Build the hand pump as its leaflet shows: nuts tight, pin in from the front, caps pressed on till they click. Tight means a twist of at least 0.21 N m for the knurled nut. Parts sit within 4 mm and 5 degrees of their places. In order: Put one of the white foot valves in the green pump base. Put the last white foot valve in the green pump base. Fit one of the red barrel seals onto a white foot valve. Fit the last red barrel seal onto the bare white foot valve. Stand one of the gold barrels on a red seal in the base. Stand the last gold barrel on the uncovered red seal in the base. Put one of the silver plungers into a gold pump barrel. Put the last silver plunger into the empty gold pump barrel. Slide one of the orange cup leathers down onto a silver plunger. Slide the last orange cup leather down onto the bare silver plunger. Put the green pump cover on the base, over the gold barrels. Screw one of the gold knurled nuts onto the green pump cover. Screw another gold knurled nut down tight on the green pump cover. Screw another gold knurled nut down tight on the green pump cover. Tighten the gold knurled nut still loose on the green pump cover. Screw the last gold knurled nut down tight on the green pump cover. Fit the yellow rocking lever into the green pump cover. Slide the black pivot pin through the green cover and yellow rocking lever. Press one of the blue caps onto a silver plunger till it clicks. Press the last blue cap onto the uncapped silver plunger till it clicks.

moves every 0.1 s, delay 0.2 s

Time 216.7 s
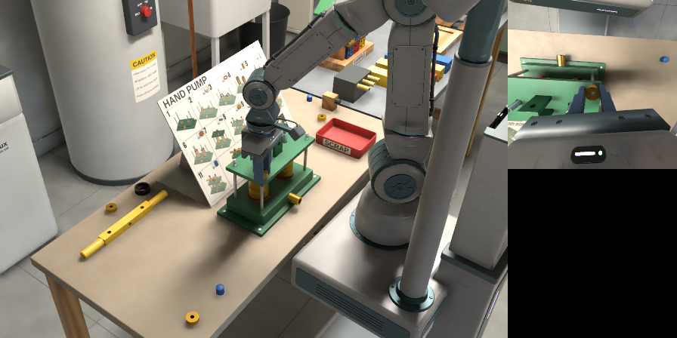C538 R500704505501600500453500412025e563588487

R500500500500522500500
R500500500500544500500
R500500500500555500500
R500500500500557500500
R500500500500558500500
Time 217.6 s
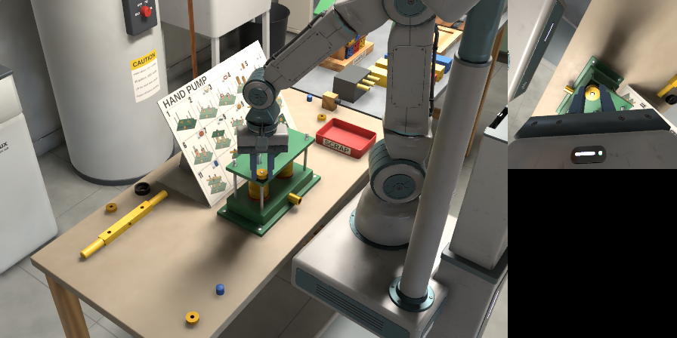C538 R500705505500600499403500525025e563588487

R501500500500557500500
R501500500500558500500
R501500500500558500500
R501500500500557500500
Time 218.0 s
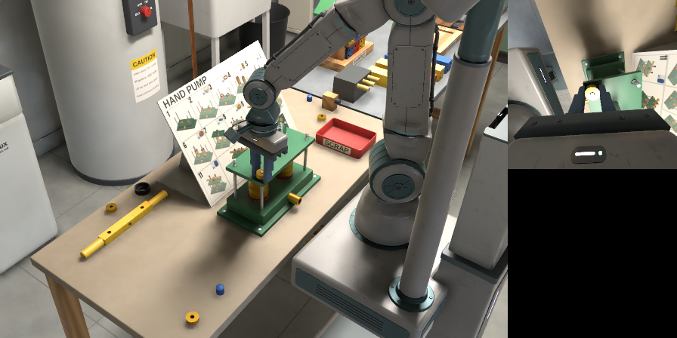C538 R500705505499600499443500582025e564588487

R501500500500557500500
R501500500500557500500
R501500500500557500500
R501501499500557500500
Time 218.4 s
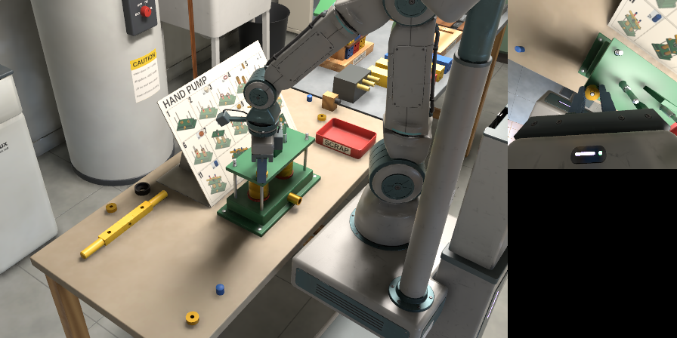C538 R500705505499600500522500598025e564588487

R501501499500558500500
R501501499499558500500
R501500499499557500500
R500500499500557500500
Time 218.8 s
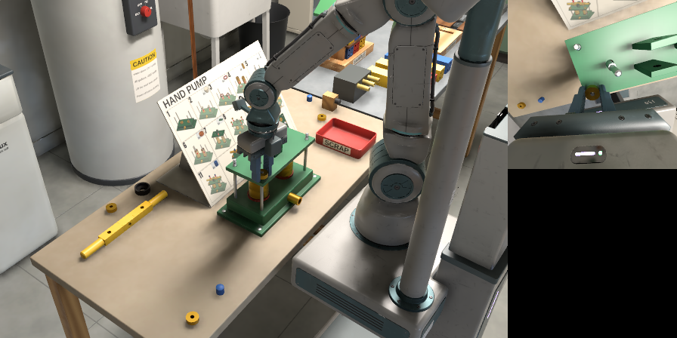C538 R500705506500600501591500541025e564588487

R500501499500557500500
R500500499500557500500
R500500499500557500500
R500501499500558500500
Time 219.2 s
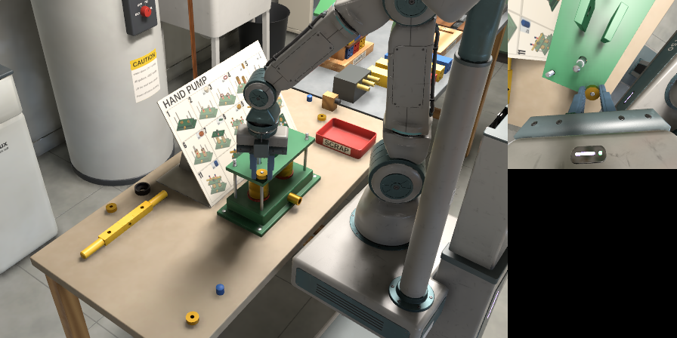C538 R500705506500600501596500471025e563588487

R500501499500558500500
R499501499500557500500
R499501499500553500500
R499501499500535500500
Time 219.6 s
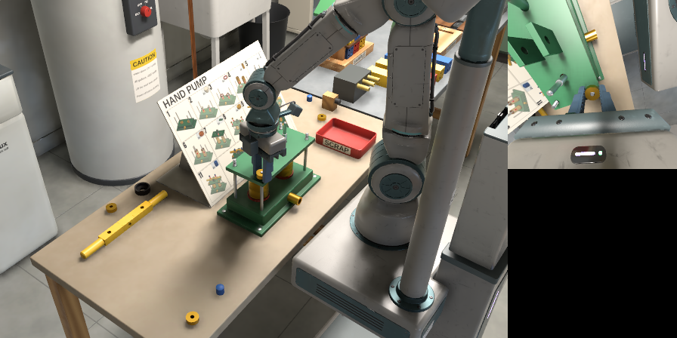C538 R500705505501600500543500410025e563588487

hold
hold
hold
R499500499500496500500
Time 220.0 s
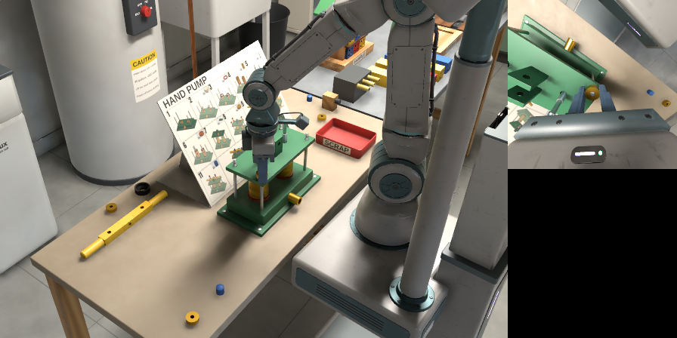C538 R500705505501600500504500400025e563588487

R499500499500492500514
R499499499500493500511
hold
R500500501
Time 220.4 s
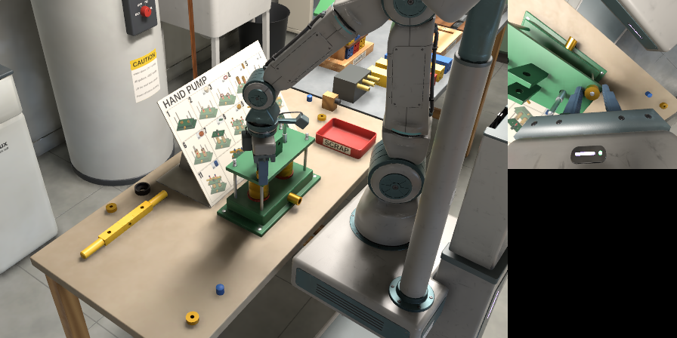C538 R500705505501600500511500401036e563588487

hold
hold
hold
hold
R500488498500497501500
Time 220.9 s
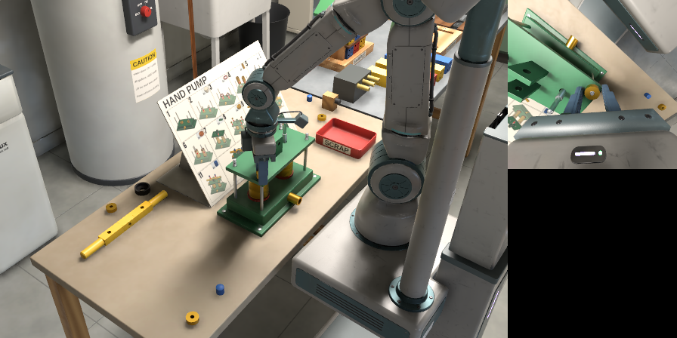C538 R500705505501600500511500401036e563588487

R499476495500494501500
R496473489500488500500
R492478484500483499500
R489485479500480500500
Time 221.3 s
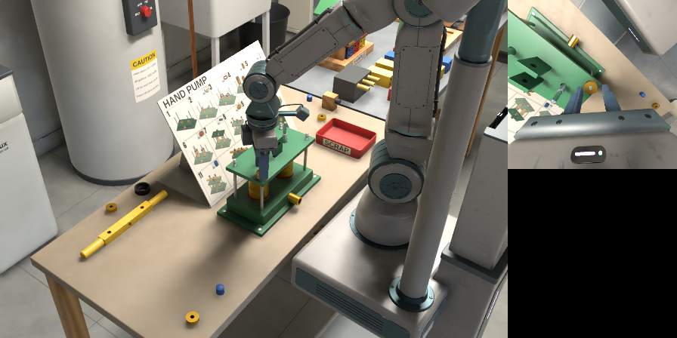C538 R500697503500600500520500402036e569587485

R490492476500480500500
R489497475500480500500
R488501475500480500506
R489502475499480500500
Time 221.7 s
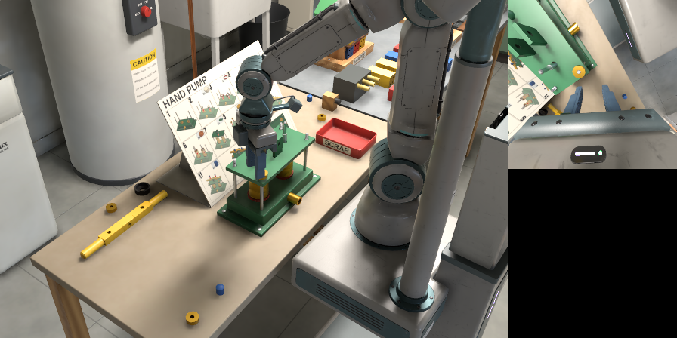C538 R494693492500600501550500414037e569587484

R490502475499480500500
R489503475500480500500
R488503475500480500500
R489503475500480500500
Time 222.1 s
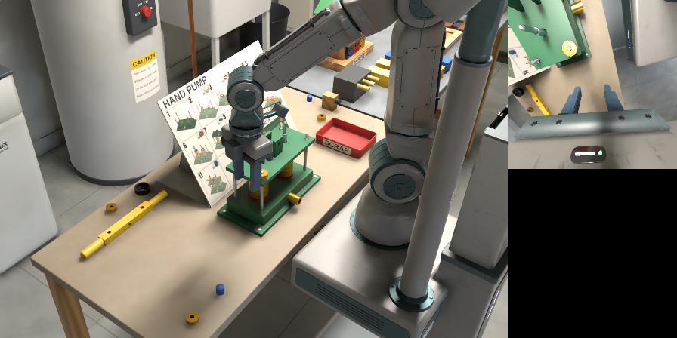C538 R491694483500600501570500429042e564587484

R490503475500480500500
R489503476500480500500
R487504476499480500500
R487506475499480500500
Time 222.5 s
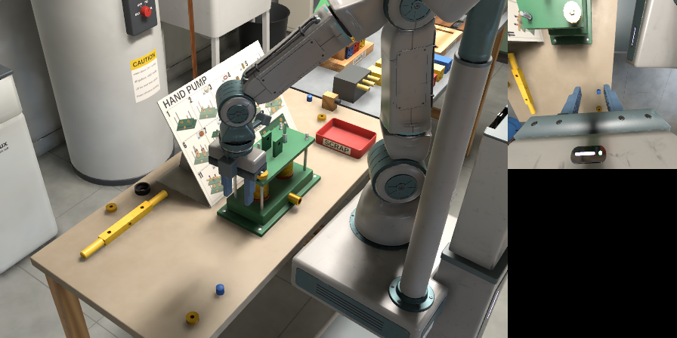C538 R486695473500600501588500452042e558588483

R487507474500481500500
R487508473500481500500
R486509473500480500500
R485510473499480501500
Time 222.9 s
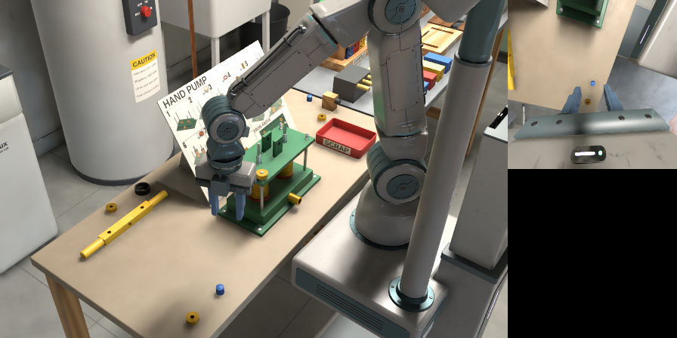C538 R480698462501600501598500479042e550590482

R484510473499480501500
R484511473500480500500
R485512472500480500500
R485513472500480500500
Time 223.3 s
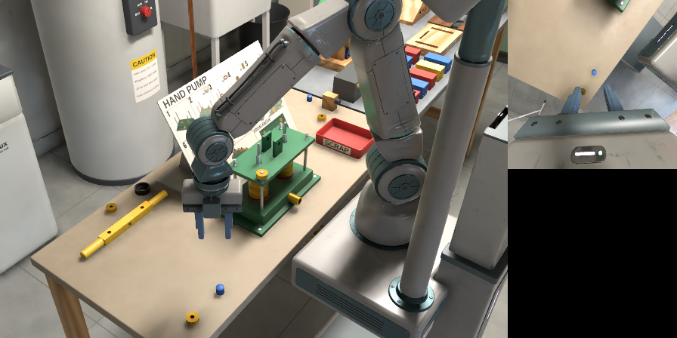C538 R474702451500600501600500508042e540593480

R485514472500480500500
R485518474500480500500
R486523475499481500500
R489528480499483501500
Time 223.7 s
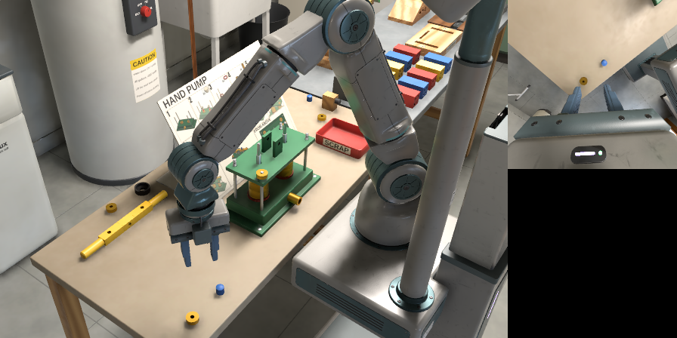C538 R467709439500600501593499536042e528598476

R492531486500486501500
R497527492500490500500
R499520497500495500500
R500511500
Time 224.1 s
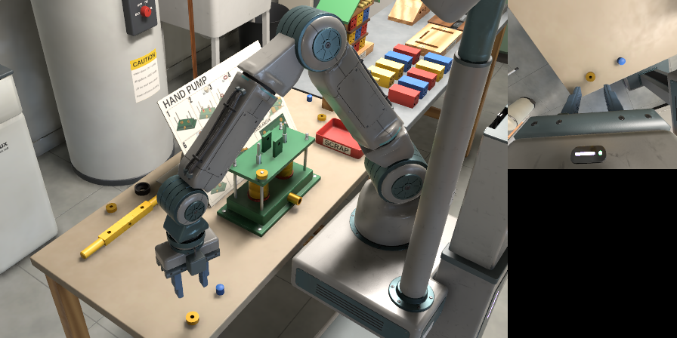C538 R464720433500600501584499555042e518604473

hold
hold
hold
hold
R500504500500495500496
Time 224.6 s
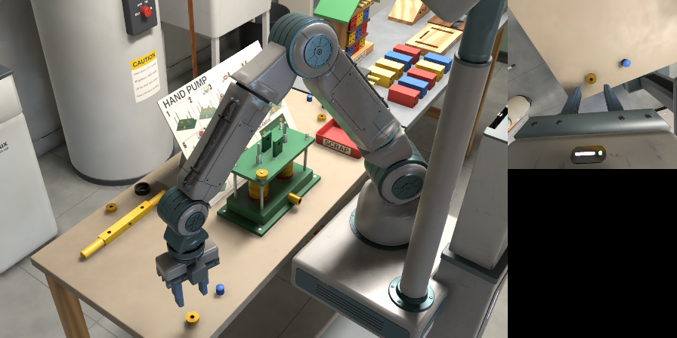C538 R464723433500600501583500556042e516605472

R500509500500491500500
R500514500500487500500
R500517499500484500500
R500518499499482500500
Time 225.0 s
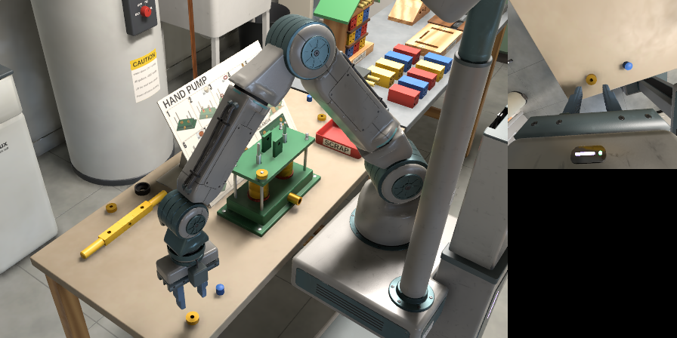C538 R464728433500600501574500567038e514607472

R499517499499482500500
R499516500500482500500
R499516499500483500500
R500515499500484500500
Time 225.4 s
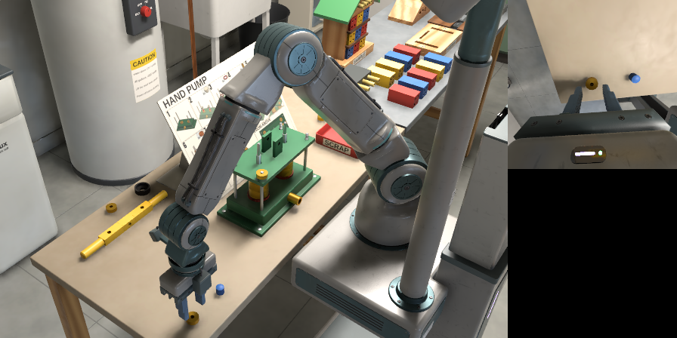C538 R464735432500600500554500584038e509611473

R500514500500486500500
R500510500500490500500
R499507500500493500500
R499504500500496500500
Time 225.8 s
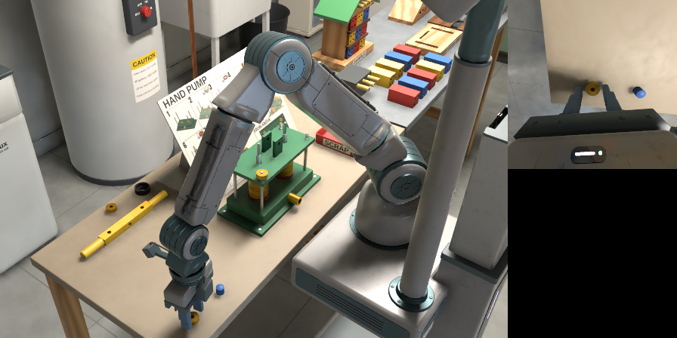C538 R463740432500600500538500592038e505615473

hold
hold
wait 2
R501500501500500500496
R502500501500501500491
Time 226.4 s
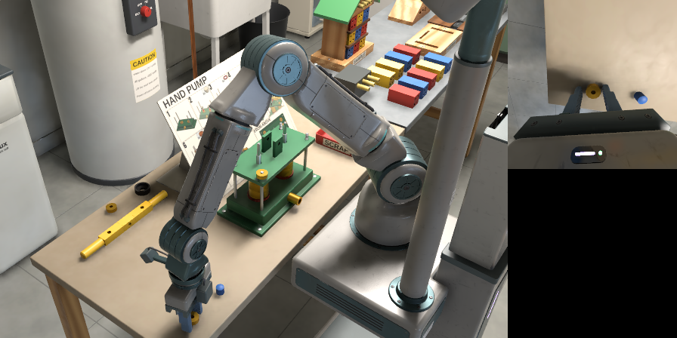C538 R463741432500600500536500593038e504615473

R501500501500501500491
R501500501500500501491
hold
R500499500500500500500
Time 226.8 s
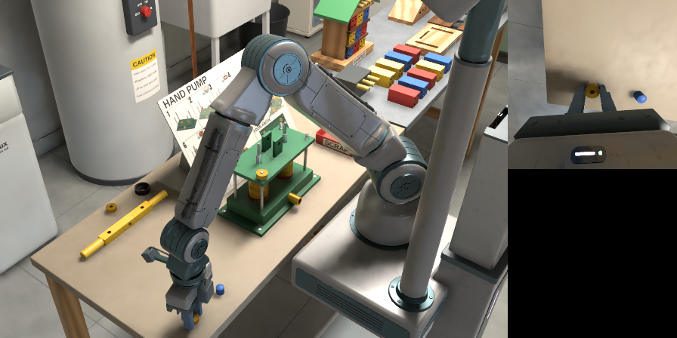C538 R464741432500600500537500593026e505615473

R500500500500500500491
R500500500500500500500
hold
hold
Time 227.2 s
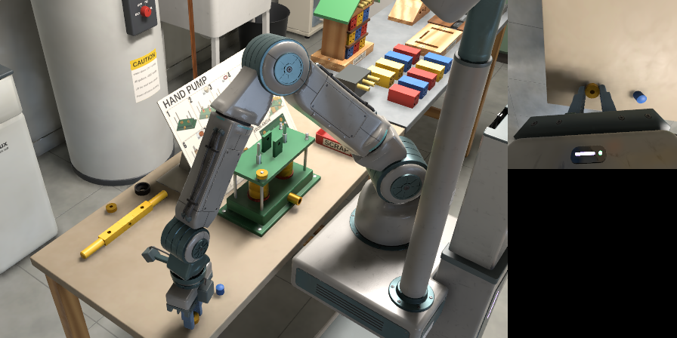C538 R464741432499600500537500593026e505615473

R500489501500496500500
R500477503500491500500
R500464504500486500500
R500457503500483500500
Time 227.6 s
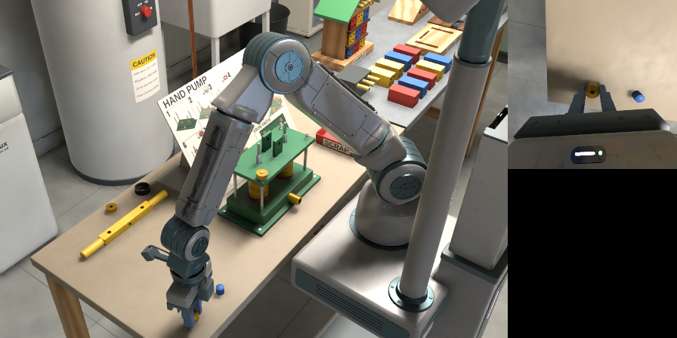C538 R464736433499600500531500595026e507613475

R501453503500481500500
R502455505500481499500
R504459510500481499500
R506464516500480500500
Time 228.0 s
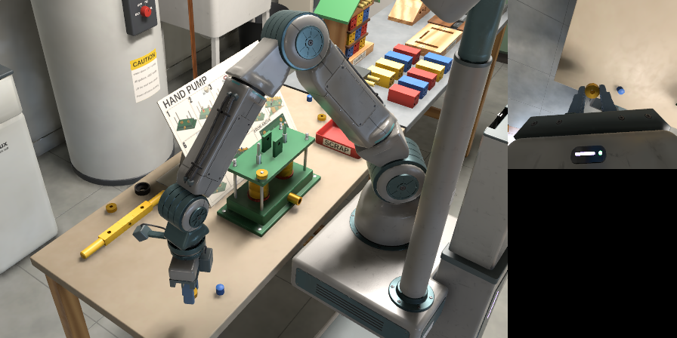C538 R464716435500600500502500600026e516605481

R509469523500481500500
R510474529500481500500
R511479535500481499500e527487520
R513482538500481499500
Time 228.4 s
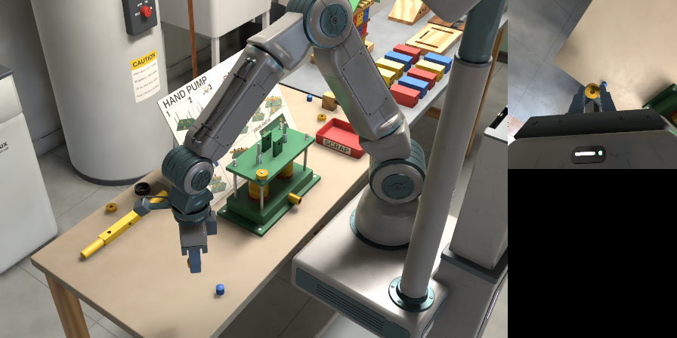C538 R467705443499600500478500598026e527598488

R515484541500481500500
R516485541501481500500
R515485541501480500500
R514484540500480499500
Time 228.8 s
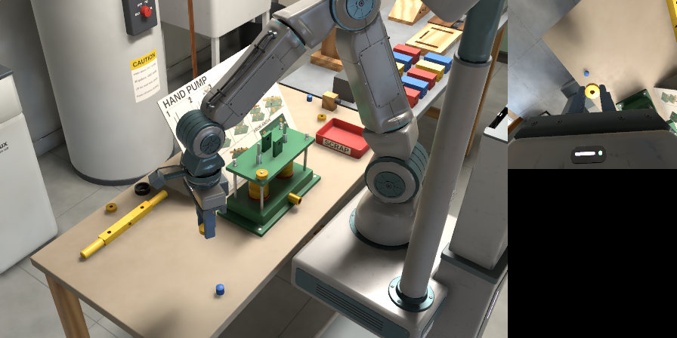C538 R473698460499600499452500588026e540593494

R514484541500481499500
R515484542500481500500
R515484542501480500500
R515485541501480500500
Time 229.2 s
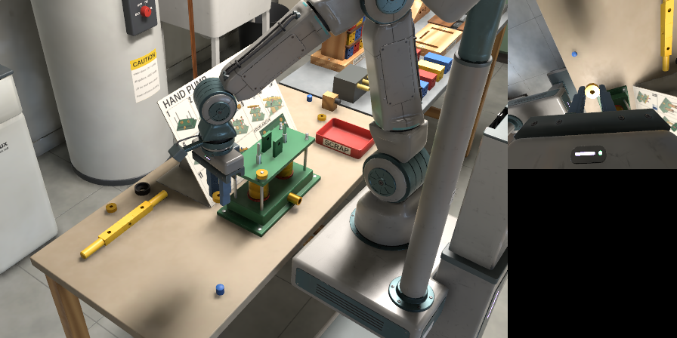C538 R480690479500600499427500569026e555589491

R516488542501480500500
R518490545500481500500
R518492547500481500500
R519495548500481500500
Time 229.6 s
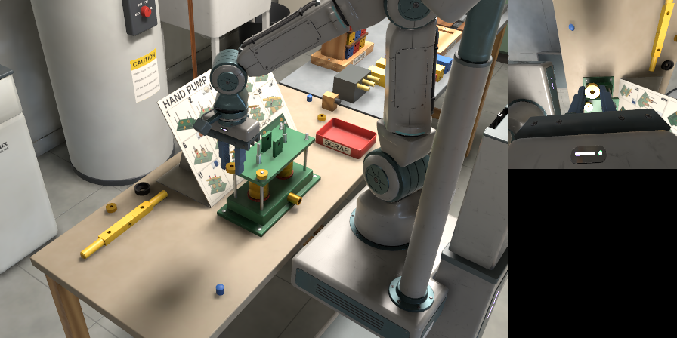C538 R486686494499600499413500549026e564588482

R520498549501480500500
R522499550501480500500
R523500550501481499500
R523500549500481499500
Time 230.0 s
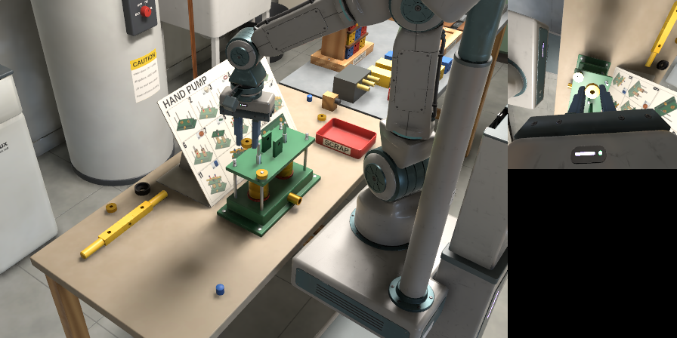C538 R495684517500600499402500520026e566587481

R522500549500481500500
R523500549501481500500
R523501549501480500500
R522503547501481500500
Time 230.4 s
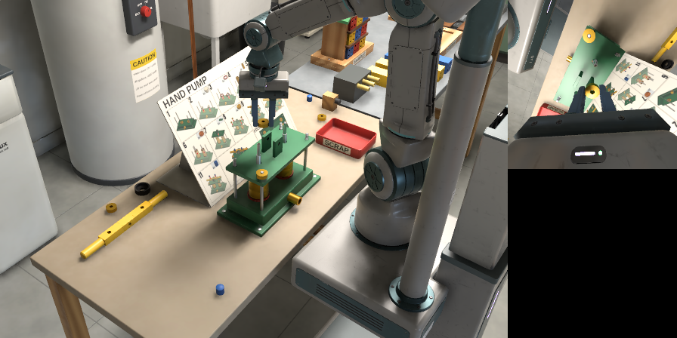C538 R503685535500600499400500496026e565587486

R519508542500483500500
R516513535500485500500
R510515524501489500500
R506513515501493500500
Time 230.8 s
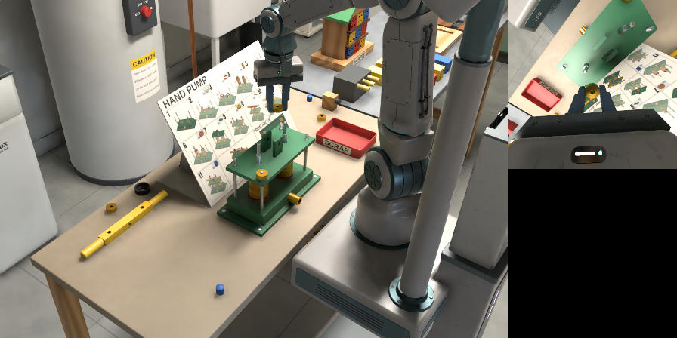C538 R512689554500600499405500469026e563588495

R503508506
R501503502
hold
hold
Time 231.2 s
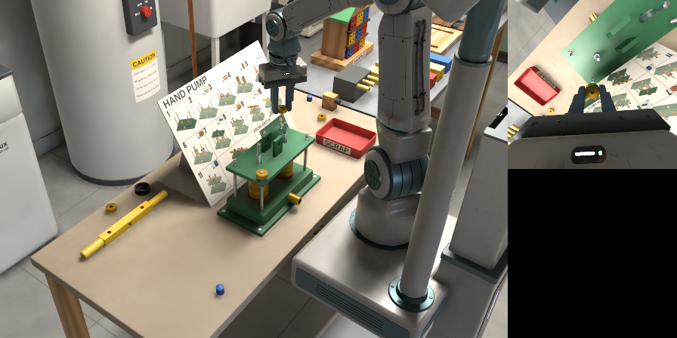C538 R513691556500600500406500465026e563589498

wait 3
R500504500
R500509500
R500513500
R499514500
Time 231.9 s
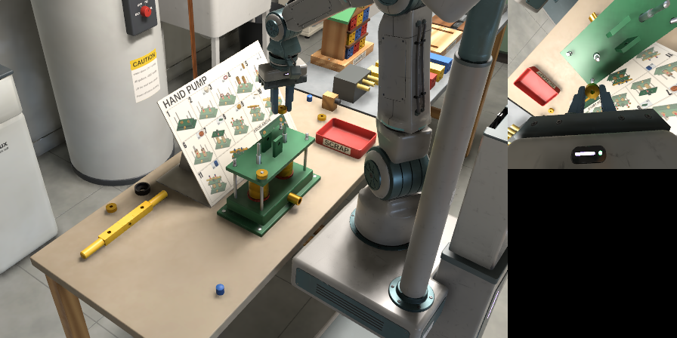C538 R513693556500600500406500465026e562589499

R500512500
R500510500
R500506500
R500503500
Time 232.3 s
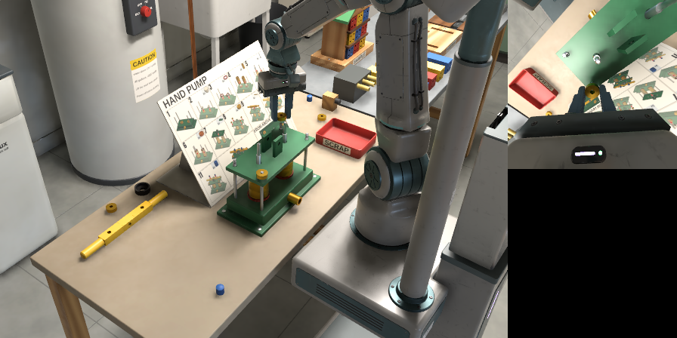C538 R513698556500600500406500466026e561589502

R500501500
hold
hold
R500501500
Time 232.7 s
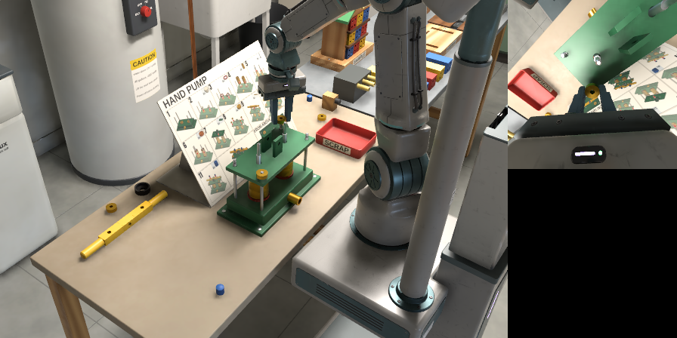C538 R513699556500600500406500466026e561590503

R500502501
R500503501
R500503500
R500503499
R500502499
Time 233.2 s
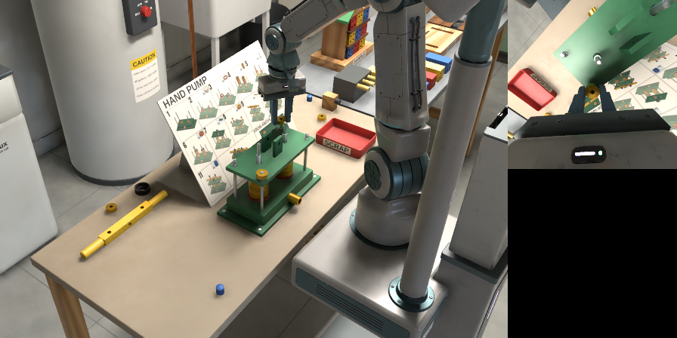C538 R513700557500600500406500466026e560590504

hold
R500501499
hold
hold
hold
